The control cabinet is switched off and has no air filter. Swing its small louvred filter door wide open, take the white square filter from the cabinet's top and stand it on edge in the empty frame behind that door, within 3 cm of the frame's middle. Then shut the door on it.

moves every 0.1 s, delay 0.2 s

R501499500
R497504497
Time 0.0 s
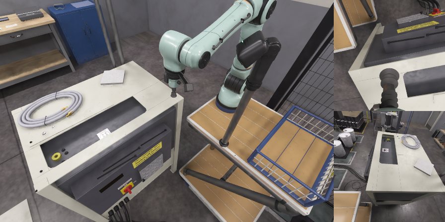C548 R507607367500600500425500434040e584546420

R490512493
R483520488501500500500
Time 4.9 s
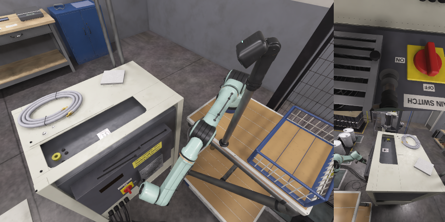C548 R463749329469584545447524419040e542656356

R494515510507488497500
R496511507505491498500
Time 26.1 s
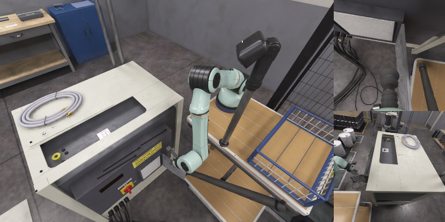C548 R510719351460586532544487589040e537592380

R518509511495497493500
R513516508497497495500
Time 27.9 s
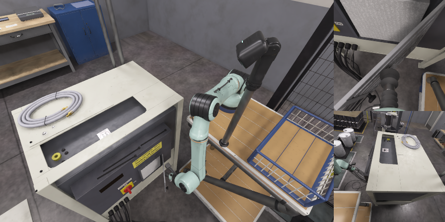C548 R498736337445568548551482584040e539619363

R473501503511504514500
R474500506512504514500
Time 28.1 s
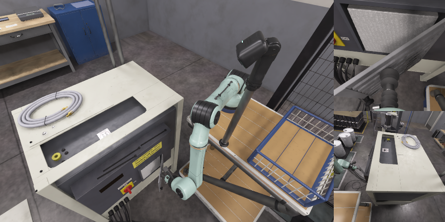C548 R491736337440558556556480581040e540626359

R475500508512504513500
R476501510511503511500
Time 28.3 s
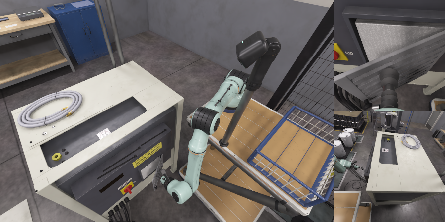C548 R484737338436543564562478576040e542638356

R479501511510503510500
R484500510508502508500
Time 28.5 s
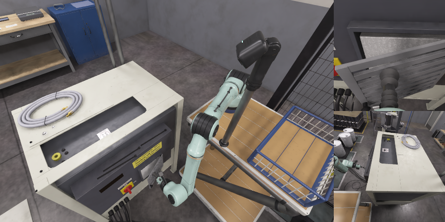C548 R478737340435531569566477572040e542646356

R488500508506501506500
R491500506504501504500
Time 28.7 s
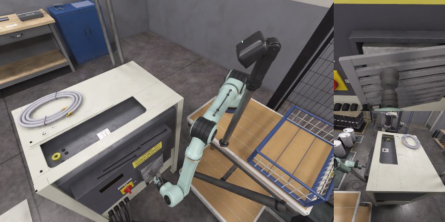C548 R474737343435523572569477569040e542652356

R493499505503501503500
R494500504502501502500
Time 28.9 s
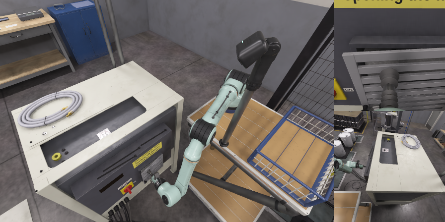C548 R471738344435518574570477568040e541655356

R495499503
hold
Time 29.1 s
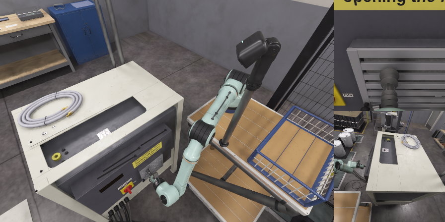C548 R470738345435516574571477567040e541656357

hold
hold
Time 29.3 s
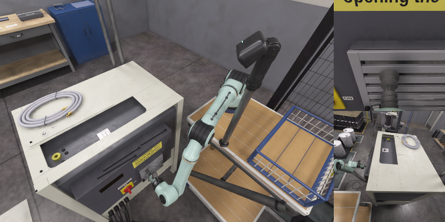C548 R469738345435516575571477566040e541657357

R506497494
R512494487
R513492485498501498500
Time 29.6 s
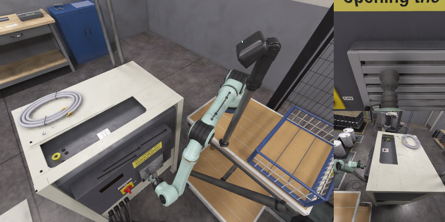C548 R470737344435516575571477566040e541657357

R510490486495502496500
R509486485493502495500
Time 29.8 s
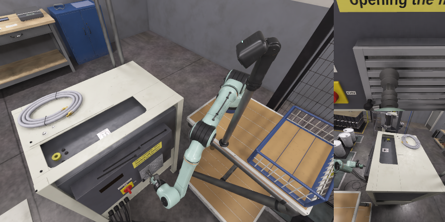C548 R472736342436517575571476566040e542657356

R510482483491502493500
R511479480489502491500
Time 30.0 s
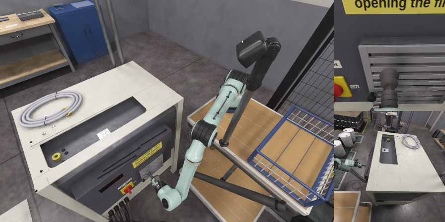C548 R474734338437522575571477566040e543654355

R511478480489503491500
R510479480489502491500
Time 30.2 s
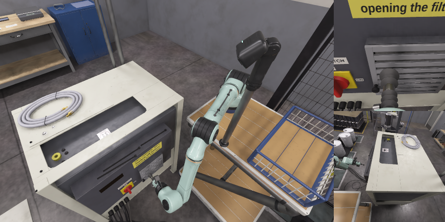C548 R476730334440531574571478567040e543649355

R509482483491502492500
R508487487493502495500
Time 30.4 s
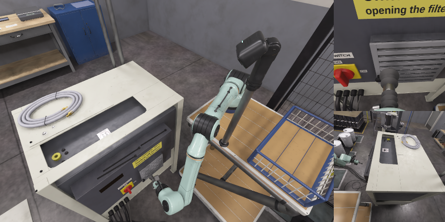C548 R478725329444542572571479568040e543642355

R506491491495501497500
R503494496
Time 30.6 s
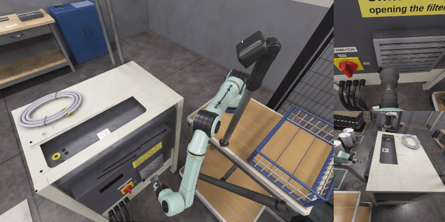C548 R480722326447549569570479568040e542637356

R501497500500500499500
hold
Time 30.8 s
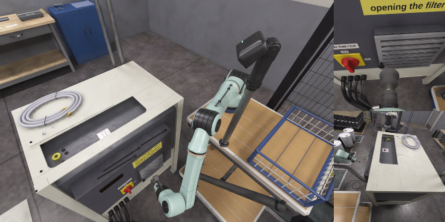C548 R481720324449553568570480568040e543634356

R501499500
hold
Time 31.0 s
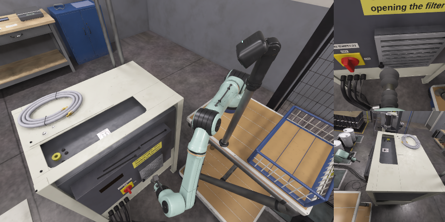C548 R481720324449553568570479568040e542634356

hold
hold
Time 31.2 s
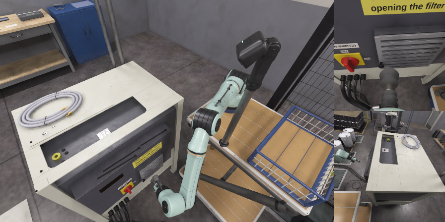C548 R481720324449553568570479568040e542635356

hold
hold
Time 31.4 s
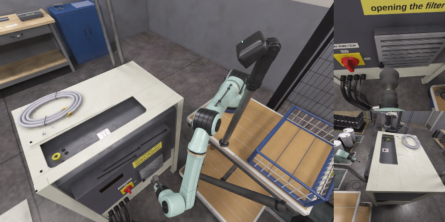C548 R481720324449553568570479568040e542635356

hold
hold
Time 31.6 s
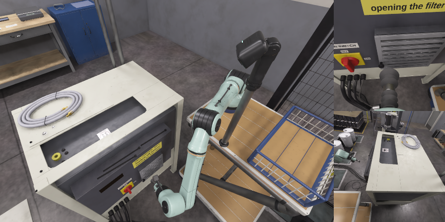C548 R481720324449553568570479568040e542635356

hold
hold
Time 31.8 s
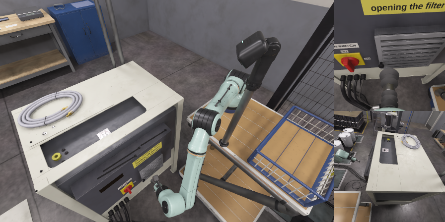C548 R481720324449553568570479568040e542635356

done
